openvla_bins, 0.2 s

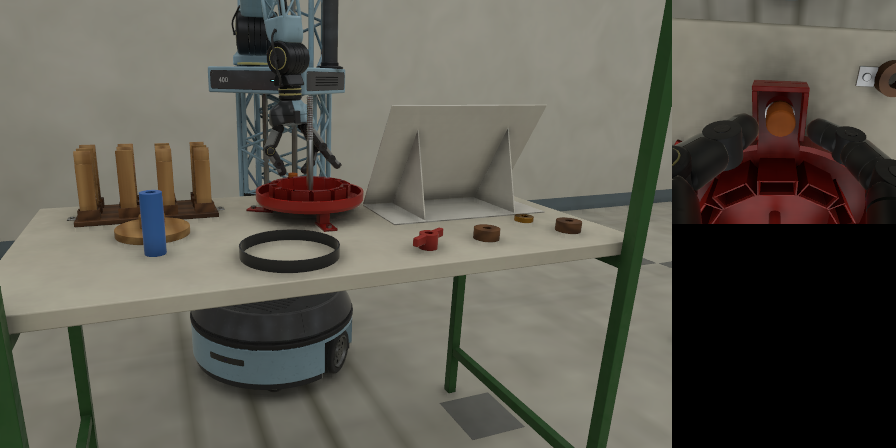R -113 -153 1373, 2 96 29, 94 -12 32, 39, tips 0 -33 176, 30 119 162, 0 29 178, -30 112 167. Base. Camera 1063, 2 -96 -28

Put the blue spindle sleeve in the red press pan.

125 108 117 128 128 128 83 128 123 128 128 130 127 128 133 128 128 129 128 128 128 128
